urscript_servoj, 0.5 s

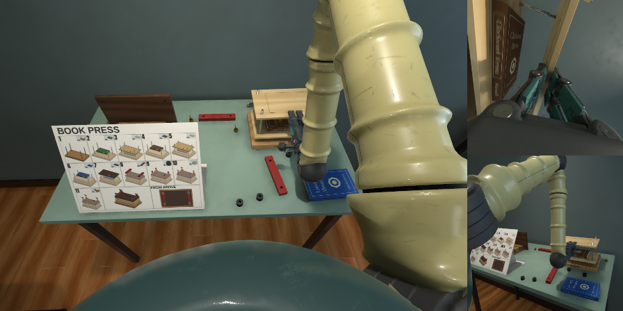R joints 117 11 -12 131 -4 106 -85, 674 -393 159, 98 -19 2, -2 0 100, 9. Torso joints 679. Head -14 52. Camera 123 -19 721, 60 -15 -78, -25 -97 0
servoj([2.0426, 0.1856, -0.2061, 2.2868, -0.0672, 1.8510, -1.4851])
rq_move(235)
set_torso([0.679])
set_head([-0.2513, 0.9021])

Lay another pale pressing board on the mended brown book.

servoj([2.0361, 0.1922, -0.2044, 2.2783, -0.0727, 1.8414, -1.4903])
rq_move(255)
